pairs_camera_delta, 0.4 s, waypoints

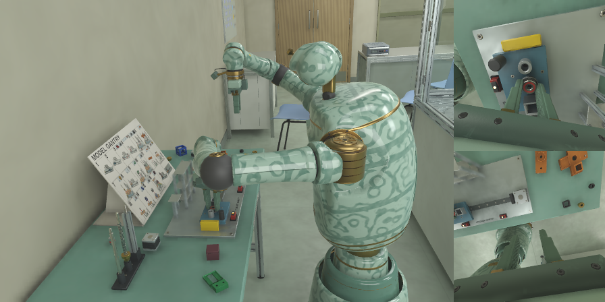R 42 -167 1492, 7 93 37, 14 -38 92, 36. L -48 187 1289, 7 92 37, -85 -14 50, 24. Base. Camera 704, -8 -92 -37

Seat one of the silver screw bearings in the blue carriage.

R: position x=+0 y=+0 z=+0 | L: position x=+1 y=+3 z=+1 rotation rx=+0.0 ry=+0.1 rz=-0.2 grip=-10 | base forward=+0 left=+0 turn_left=+0.0
